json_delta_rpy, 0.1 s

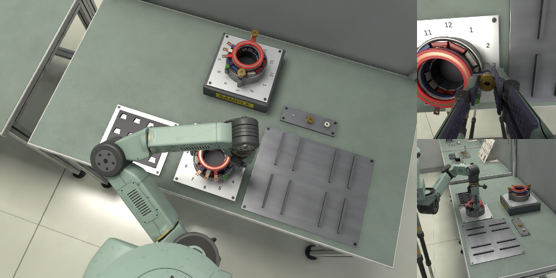R 547 -27 118, 0 0 -100, -6 -100 0, 23. Base. Camera 246 -37 1193, 30 11 -95, 33 -94 0

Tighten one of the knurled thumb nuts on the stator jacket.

{"arm": {"rotation": {"roll": 0.0, "pitch": 0.0, "yaw": -12.8}, "grip": 0.15}}
